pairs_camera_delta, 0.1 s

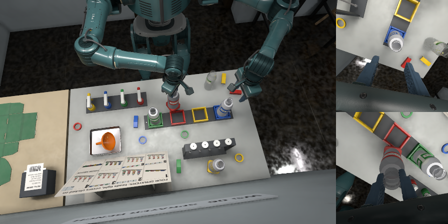R 24 -89 878, 1 34 94, -55 79 -28, 27. L 297 -78 819, 2 34 94, -28 -90 33, 50. Base. Camera 1021, -1 -34 -94

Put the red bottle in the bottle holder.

R: position x=+7 y=+11 z=-5 rotation rx=+0.2 ry=+3.4 rz=+7.8 grip=-7 | L: position x=+0 y=+0 z=+0 rotation rx=+0.0 ry=-0.1 rz=+0.0 | base forward=+0 left=+0 turn_left=+0.0
